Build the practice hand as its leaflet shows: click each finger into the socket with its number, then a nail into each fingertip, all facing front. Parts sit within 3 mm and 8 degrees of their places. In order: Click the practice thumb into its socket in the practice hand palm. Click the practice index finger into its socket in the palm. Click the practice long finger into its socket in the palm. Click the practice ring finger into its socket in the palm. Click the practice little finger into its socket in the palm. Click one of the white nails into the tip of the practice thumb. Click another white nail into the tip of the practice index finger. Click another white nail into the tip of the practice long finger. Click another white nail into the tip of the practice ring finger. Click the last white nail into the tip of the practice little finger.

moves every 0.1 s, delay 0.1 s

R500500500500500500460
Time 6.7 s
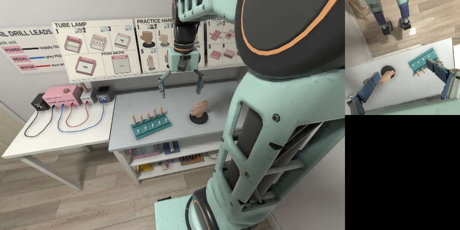C546 R510583363500600500401500483138e526500278

R496503502500497500460
R489508507500491500460
R481515512500483500460
R474521517500475500460
R472522518500471500460
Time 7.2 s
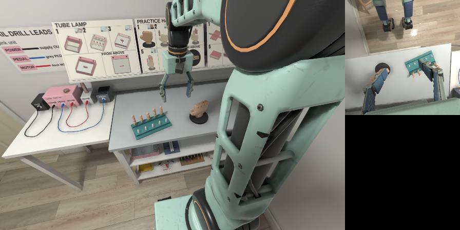C546 R505588367500600500406500465093e524501282

R472522518500469500460
R475520516501468500466
R476519515501468501500
R476519515500468501500
R478520515500469500500
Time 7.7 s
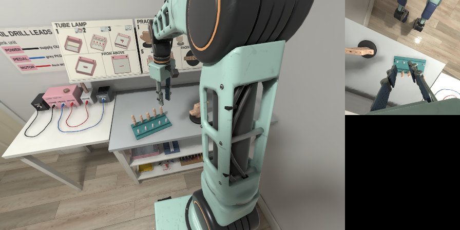C546 R490599376500600500442500418038e518505295

R478519514501469500500
R478519513501469501500
R478520514500469501500
R477521515500468501500
R475523516501468500500
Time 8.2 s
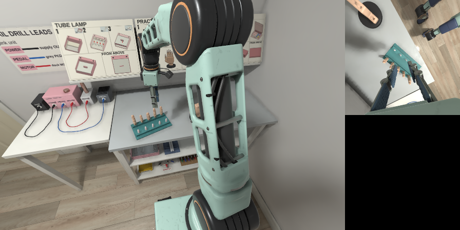C546 R478610384500600499498499400038e514512307

R474525516501469500500
R473528517500472501500
R474531517500479501500
R479528513501487501500
R485523508
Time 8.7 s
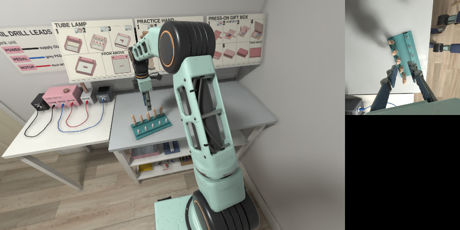C546 R464625392500600499546499411038e507523322

R495513504501499500500
hold
hold
hold
hold
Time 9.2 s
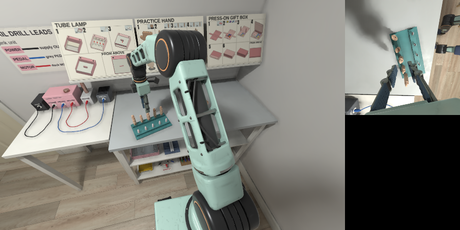C546 R462630394500600500548500412038e505528325

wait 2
R500510503
R501521505
R501532504
R500537501
R500531500
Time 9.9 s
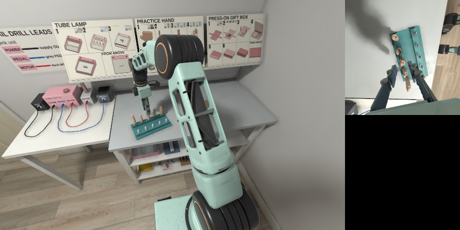C546 R462638395500600500548499412038e504531328

R500520500
R500509500
hold
hold
R500500500500500500462
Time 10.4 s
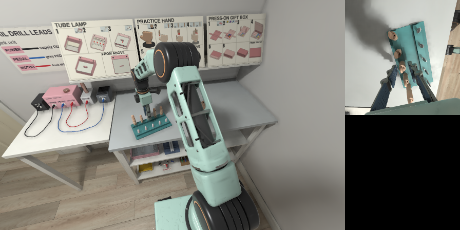C546 R462648396500600500548500412038e503535331

hold
hold
hold
hold
hold
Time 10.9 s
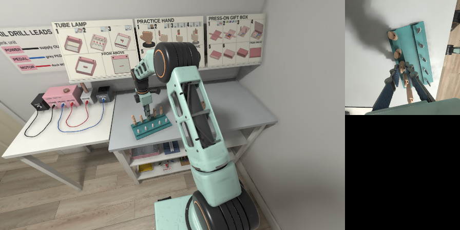C546 R462648396500600500548500412020e503535331

hold
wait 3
R500493500
R500483500
R502469500
R505459500
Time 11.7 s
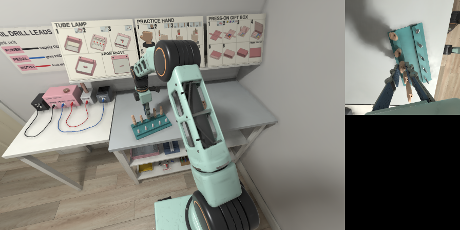C546 R462643395500600500548500412020e503534330

R512454500
R520454500
R528458500
R535464500
R541470500
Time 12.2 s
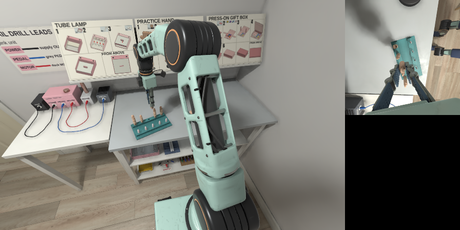C546 R472619395500600500548500412020e510523323

R545474501
R548480500
R550485500
R551490500500500500500
R551495501e515493491
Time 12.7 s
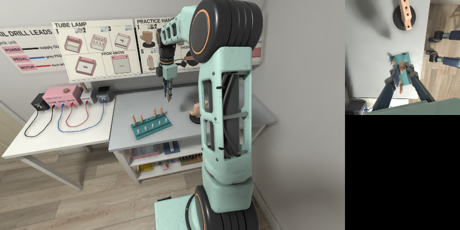C546 R497608395500600500548500412020e522515315

R553499501
R551503500
R549508500
R542512500
R530516500
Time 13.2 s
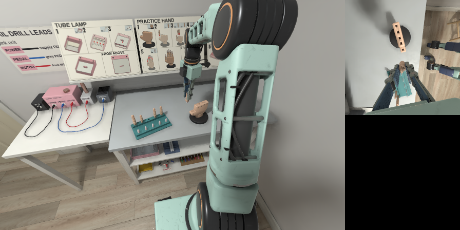C546 R524609396500600500548500412020e531513312

R517515500
R506509500
hold
R500500500
hold
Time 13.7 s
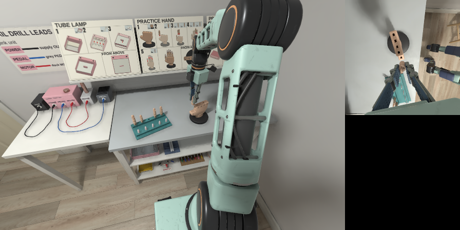C546 R531614395500600500548500412020e534514313

R500500500
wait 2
R502509503
R503520505
R503529504
R501531501
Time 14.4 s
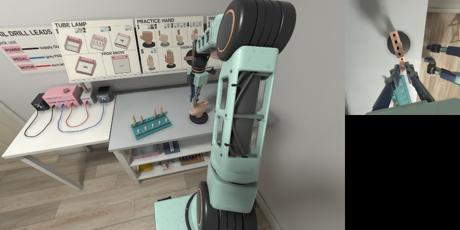C546 R532620397500600500548500412020e534515316

R500524500
R500516499
R500507499
hold
hold
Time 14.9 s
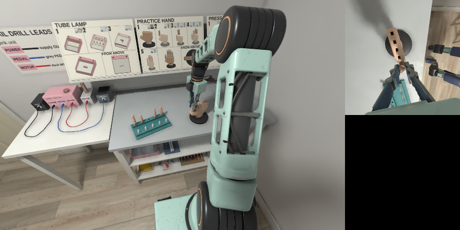C546 R532630397500600500548500412020e535518319

R500503500
R500507500
R500509500
R500507499
hold
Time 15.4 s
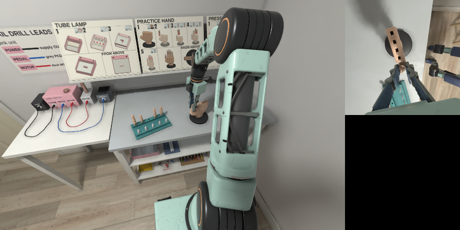C546 R532631397500600500548500412020e535519321

R501507499
hold
hold
R500503499
R500499499
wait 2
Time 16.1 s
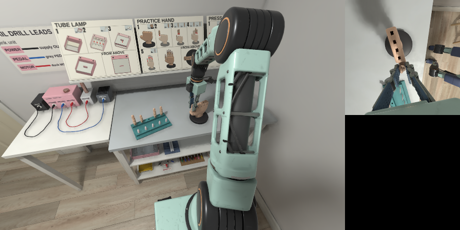C546 R532631397500600500548500412020e535519320

R501498499500500500517
hold
hold
hold
R499499501
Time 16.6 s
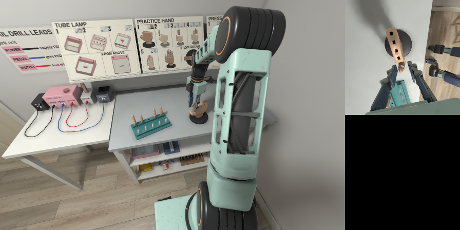C546 R532631397500600501548500412037e535518320

R499492500
R499482500
R497468501
R492459502
R480461504
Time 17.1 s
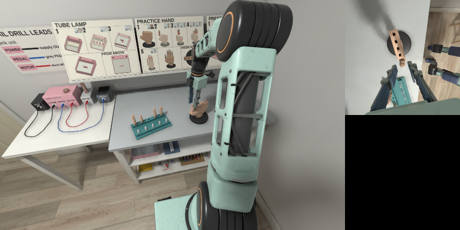C546 R531621397500600501548501412037e534516317

R467470507499500500504
R457486510
R452500510
R451511510500500500497
R451517510
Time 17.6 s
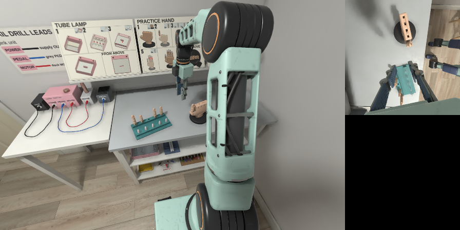C546 R511611401500600500548500412041e528517318

R455521509
R457525508
R460528508
R466529507
R477524505
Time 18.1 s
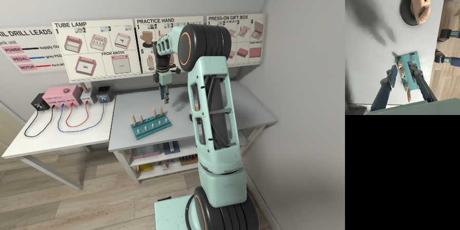C546 R487624406500600500548500412038e517526327

R488517502
R496509501
hold
R500500500
hold
hold
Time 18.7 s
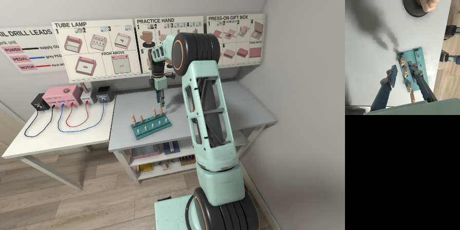C546 R483630407500600500548500412038e514530331

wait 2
R500508500
R500517500
R500526500
R500529499
R500524499
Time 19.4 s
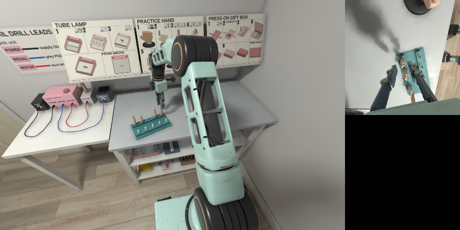C546 R483637407500600500548500412038e513533332

R500516500e495505503
R500507500
hold
hold
R501500500500500500462
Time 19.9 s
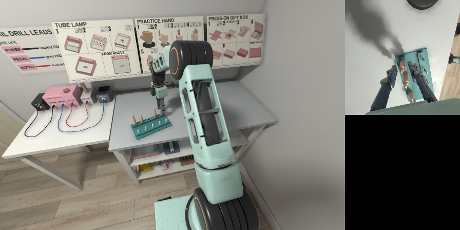C546 R482644407500600500548500412038e512535334

R500500500
hold
hold
hold
hold
